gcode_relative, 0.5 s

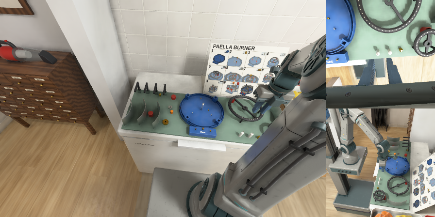R 413 -196 188, 0 0 -100, 0 -100 0, 23. Base. Camera -1 160 660, 62 8 -78, 13 -99 0

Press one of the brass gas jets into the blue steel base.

G91 G1 X-26.9 Y-65.1 Z-95.0 A0.1 B0.1 C0.1 S21.1
